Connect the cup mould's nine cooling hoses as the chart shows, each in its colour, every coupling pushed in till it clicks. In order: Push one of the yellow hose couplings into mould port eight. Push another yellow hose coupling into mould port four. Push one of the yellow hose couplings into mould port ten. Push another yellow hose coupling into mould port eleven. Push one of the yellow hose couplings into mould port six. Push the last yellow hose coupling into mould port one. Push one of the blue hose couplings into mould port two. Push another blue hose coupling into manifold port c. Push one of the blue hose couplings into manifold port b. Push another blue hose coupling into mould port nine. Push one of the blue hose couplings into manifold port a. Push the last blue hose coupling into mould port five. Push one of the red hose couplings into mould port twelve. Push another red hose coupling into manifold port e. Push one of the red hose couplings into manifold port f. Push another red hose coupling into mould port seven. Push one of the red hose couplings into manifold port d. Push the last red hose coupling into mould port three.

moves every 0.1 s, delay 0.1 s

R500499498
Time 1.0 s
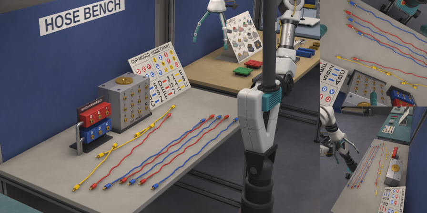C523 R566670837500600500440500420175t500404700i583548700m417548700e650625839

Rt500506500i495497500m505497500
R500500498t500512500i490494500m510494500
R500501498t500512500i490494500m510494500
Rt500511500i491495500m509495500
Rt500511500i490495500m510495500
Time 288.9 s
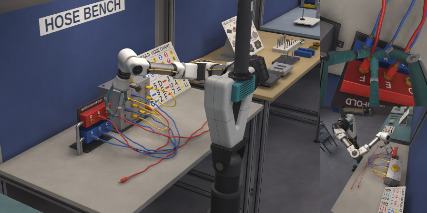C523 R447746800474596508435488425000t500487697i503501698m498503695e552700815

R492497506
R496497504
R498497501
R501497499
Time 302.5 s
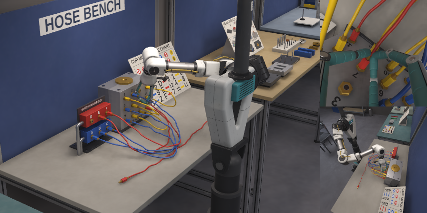C523 R484755854490594532449523417000t500488698i501502699m496503696e581700824

R506473493t500528486i467480476m531482481
R516456486500498500500t500499498i501500496m499500498e516481507
R527444479500497499500t500478501i527515501m476514503
R542442468498493498500t500474502i533517501m472518504
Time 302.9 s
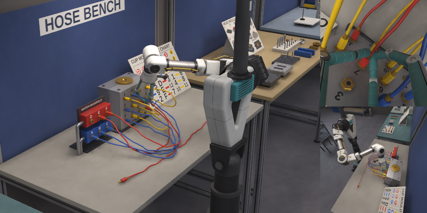C523 R485749852489594532449523417001t500490696i503501697m494501695e584696825

R552457460496489496500t500480503i525514503m478514504
R555474456494485494500i509505500
R554484450493483493500i501501500
R544491441492480493500
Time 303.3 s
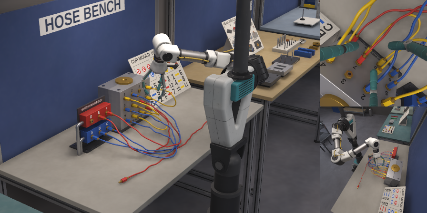C523 R497736843489595529457522412061t500463700i532518700m468518700e594691827

R529495434492478493500
R507498429492477493500e495497501
R488498428492477494500e476494503
R473498428492478495500e460488504
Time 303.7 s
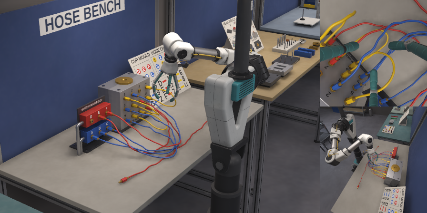C523 R508734824490597520478517404061t500463700i532518700m468518700e601689827

R465499430492479496500e453486503
R462499431492480497500e448489500
R460499432493480497500e448487499
R460498433493480498500e445489495
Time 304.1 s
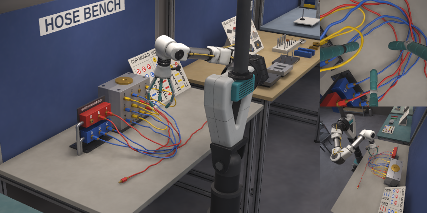C523 R499734802491599510501510401061t500463700i532518700m468518700e587686828

R460498433493480499500
R460499433493480499500
R461501432493480500500
R463505432493480500500
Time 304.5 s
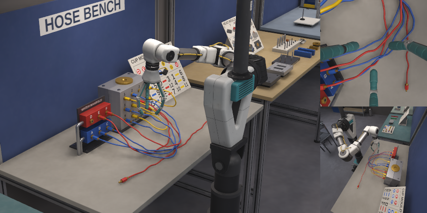C523 R485734780492600500524502403061t500463700i532518700m468518700e565684824

R466511431493479501500
R470520432492479501500
R475529433492479502500
R480537436492480502500
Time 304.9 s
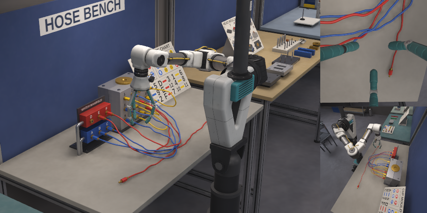C523 R475738759493599491545495411061t500463700i532518700m468518700e549689817

R485544438493480503500
R488547440493481503500
R490550441493481504500
R491549444493482504500
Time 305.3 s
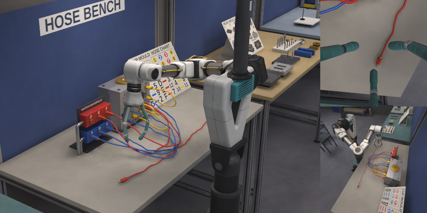C523 R470751740494598482562490423061t500463700i532518700m468518700e542698810

R491545448493483504500
R493537456494486504500
R494529465496489503500
R497518478
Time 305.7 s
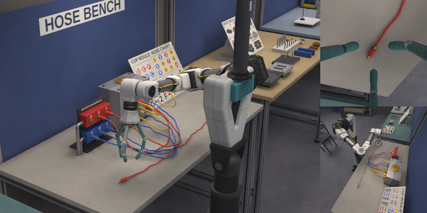C523 R467764725494597475575487435061t500463700i532518700m468518700e538707803

hold
R500503495499499501500
hold
R500500498
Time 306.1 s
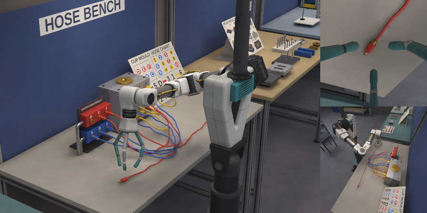C523 R467768721494596473578487439061t500463700i532518700m468518700e538709802

hold
R500500498t500504500i498499500m503498500
R501506497t500509500i493496500m508495500
R502513496t500513500i490494500m511494500
